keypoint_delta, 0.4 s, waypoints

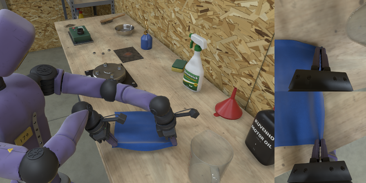R -87 617 517, 50 87 4, 4 2 -100, 4. L 128 619 523, 34 94 1, 2 0 -100, 3. Camera 659, 0 60 80, 100 1 0

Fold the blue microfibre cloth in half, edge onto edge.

R504461518494495535497502527 L503458541496501496496502487
